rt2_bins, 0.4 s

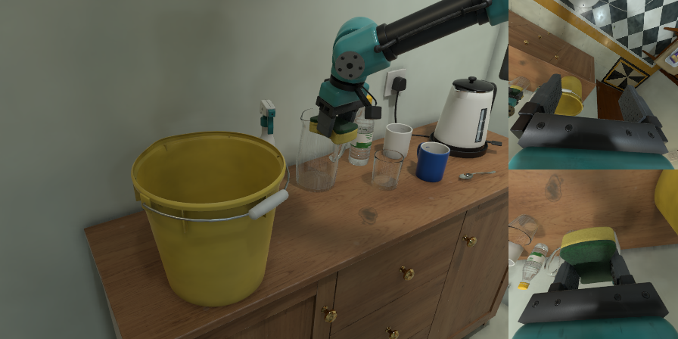R 567 -602 261, 14 -15 -98, 71 71 0, 48. L 447 -36 564, 0 0 -100, 49 87 0, 94. Camera 581 243 621, 17 -85 -49, -98 -19 -1

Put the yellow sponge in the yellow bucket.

0 149 148 176 128 127 128 133 128 128 128 128 128 128 0
